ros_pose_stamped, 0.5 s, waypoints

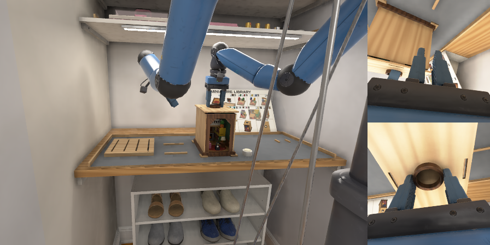R 557 48 219, 14 0 -99, 2 100 0, 52. L 601 230 216, 14 -53 -84, 97 25 0, 17. Base. Camera -286 322 328, 96 -15 -22, -15 -99 2
right_pose: {position: {x: 0.5567, y: 0.0484, z: 0.2187}, orientation: {x: 0.009, y: 0.998, z: -0.001, w: 0.069}}
right_gripper: {position: 0.0515}
left_pose: {position: {x: 0.6013, y: 0.2300, z: 0.2156}, orientation: {x: 0.586, y: 0.759, z: -0.173, w: 0.226}}
left_gripper: {position: 0.0169}
base: {forward: 0.0000, left: 0.0000, turn_left: 0.000}

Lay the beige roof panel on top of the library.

right_pose: {position: {x: 0.5567, y: 0.0490, z: 0.2153}, orientation: {x: 0.009, y: 0.998, z: -0.002, w: 0.068}}
right_gripper: {position: 0.0426}
left_pose: {position: {x: 0.6012, y: 0.2299, z: 0.2157}, orientation: {x: 0.586, y: 0.759, z: -0.173, w: 0.226}}
left_gripper: {position: 0.0175}
base: {forward: -0.0001, left: 0.0000, turn_left: 0.000}
